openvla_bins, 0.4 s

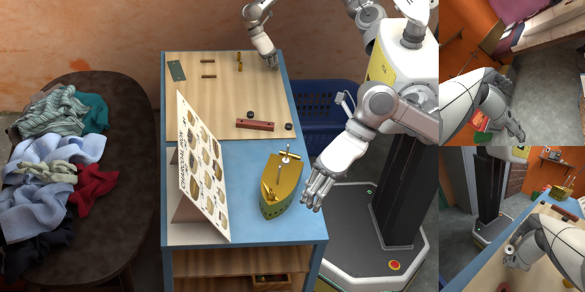R 223 -338 2356, 28 58 77, 34 69 -64, 20, tips 14 25 134, 17 76 136, 7 47 80, -11 43 71. L 238 92 1303, -3 71 71, 72 -48 51, 104, tips 9 10 133, 25 -112 135, 7 -113 135, -11 -113 131. Base. Camera 1446, 3 -71 -71

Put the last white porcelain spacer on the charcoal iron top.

128 128 128 128 128 128 23 129 133 128 128 122 128 128 128 128 128 128 128 128 128 128 128 128 128 255 128 128 128 128 128 128 128 128 128 128 128 128 128 128 128
